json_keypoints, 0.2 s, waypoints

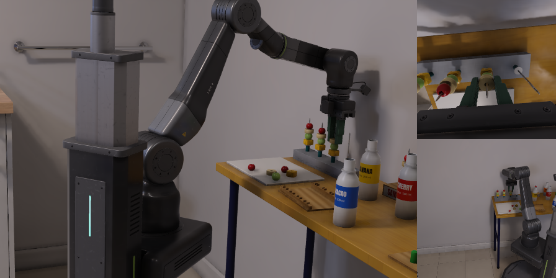R 537 -338 921, 0 0 -100, -64 -76 0, 27. Base. Camera -1405 -838 1352, 88 41 -22, 43 -90 4
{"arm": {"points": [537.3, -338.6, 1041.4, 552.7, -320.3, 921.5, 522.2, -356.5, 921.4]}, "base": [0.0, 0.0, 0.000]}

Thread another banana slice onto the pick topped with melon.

{"arm": {"points": [537.1, -338.6, 1041.3, 556.4, -315.7, 921.4, 518.2, -361.0, 921.3]}, "base": [0.1, 0.0, 0.000]}
